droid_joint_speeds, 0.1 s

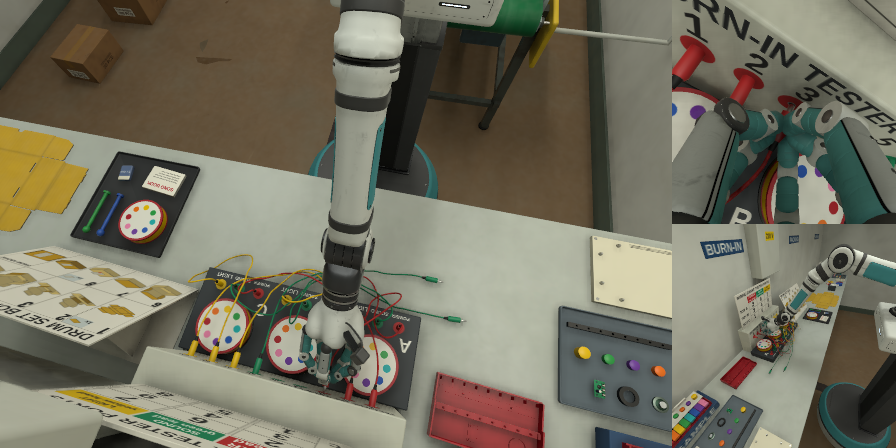R joints -4 67 82 6 -18 109, 823 64 136, 76 1 -65, -23 -93 -29, 8, tips 0 -12 144, 9 -3 143, 6 8 143, -5 13 145, -12 -8 144. Torso joints 850. Base. Camera 808 116 819, -37 -15 -92, -24 97 -6

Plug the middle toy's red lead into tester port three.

[0.00, 0.02, -0.04, 0.01, 0.02, -0.01, 1.00, 0.000, 0.000, 0.000, 0.000, 0.000, 0.000, 0.000, 0.000, 0.000, 0.000, 0.000, 0.000, 0.000, 0.000, 0.000, 0.000, 0.000, 0.000, 0.00]
